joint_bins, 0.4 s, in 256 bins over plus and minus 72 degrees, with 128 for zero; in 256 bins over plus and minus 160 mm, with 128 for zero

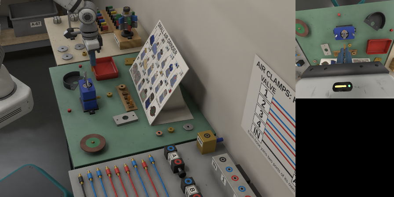R joints 42 10 121 0 48 -13, 368 -274 216, 1 -1 -100, 49 87 0, 3. Torso joints 544. Base. Camera -528 -1378 1128, 59 52 -62, 67 -74 1

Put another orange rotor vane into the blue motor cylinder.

128 133 137 128 114 128 0 128 128 128 128
